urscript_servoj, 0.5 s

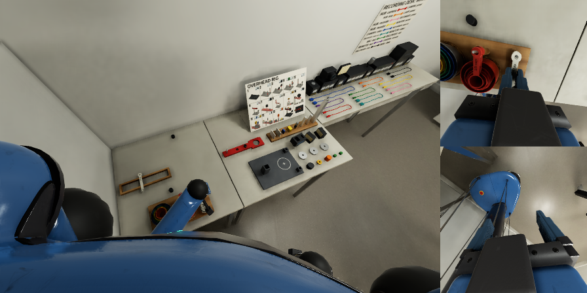R joints -1 -55 144 0 -89 1, 123 -215 174, 0 0 -100, 0 -100 0, 94. L joints -22 -22 117 -13 -86 57, 327 167 102, 21 15 -97, 57 -82 0, 12. Torso joints 835. Base. Head 12 58. Camera 98 14 927, 52 11 -85, 21 -98 0
servoj([-0.0097, -0.9542, 2.5098, -0.0003, -1.5558, 0.0098]) # right
rq_move(0) # right
servoj([-0.3924, -0.3907, 2.0379, -0.2227, -1.5045, 0.9950]) # left
rq_move(223) # left
set_torso([0.835])
set_base([0.000, 0.000, 0.0000])
set_head([0.2093, 1.0108])

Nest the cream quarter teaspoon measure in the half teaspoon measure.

servoj([-0.0105, -0.9543, 2.5099, -0.0002, -1.5557, 0.0106]) # right
servoj([-0.3928, -0.3876, 2.0144, -0.2220, -1.4830, 1.0044]) # left
rq_move(236) # left
set_base([0.000, 0.000, 0.0001])
